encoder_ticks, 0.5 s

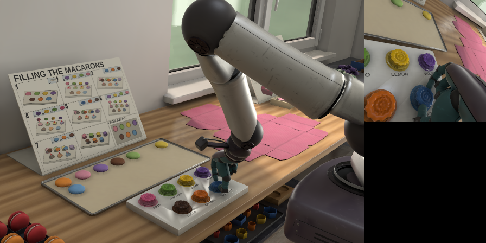R joints -31 64 -46 125 -24 -28 79, 453 -120 23, 0 0 -100, 78 -63 0, 20, tips 17 23 107, 17 70 107, 7 45 63, -10 43 56, -22 41 51. Torso joints 730. Camera -111 797 599, 57 -74 -34, -77 -63 7
1691,2779,1524,3474,1777,1731,2945,20,17,23,107,17,70,107,7,45,63,-10,43,56,-22,41,51,730

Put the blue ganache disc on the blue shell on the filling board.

1691,2779,1524,3474,1777,1731,2945,23,17,20,107,17,73,108,7,45,63,-10,43,56,-21,41,51,730
